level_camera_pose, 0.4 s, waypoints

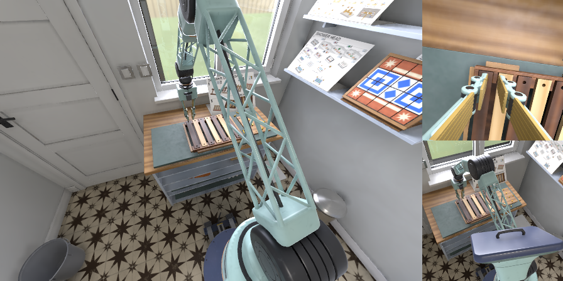R -156 651 842, -1 100 0, 95 1 32, 25. Camera 749, 0 74 68, 100 0 0
R461663461499600500595501532025

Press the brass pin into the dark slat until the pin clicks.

R461667461500600500595500532025
